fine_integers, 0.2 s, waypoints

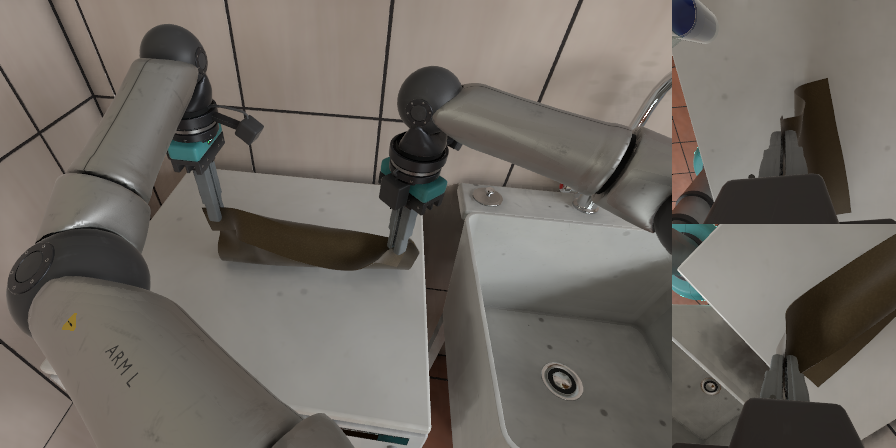R 422 172 152, 1 3 -100, 71 71 3, 3. L 427 456 174, -1 0 -100, 100 -1 -1, 3. Camera 30 215 553, 72 10 -69, 14 -99 1
42240,17226,15180,11991,28992,465,271,42722,45640,17406,-22262,-22070,5,264

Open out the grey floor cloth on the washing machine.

40903,17182,14081,11865,29050,329,504,41116,45706,15806,-22108,-22110,55,11
